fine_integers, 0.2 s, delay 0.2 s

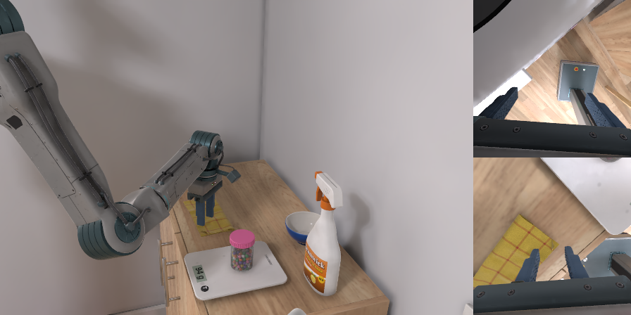R 463 -424 58, -4 0 -100, -100 -5 4, 41. L 342 339 438, 0 0 -100, 0 -100 0, 110. Camera -370 -948 678, 81 42 -41, 46 -89 1
46300,-42367,5787,22602,-21391,-437,4051,34230,33890,43832,-31412,-4,34,11000

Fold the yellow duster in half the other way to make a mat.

51817,-39656,5665,22575,-21545,-319,3451,34199,33897,43834,-31411,-6,18,11000
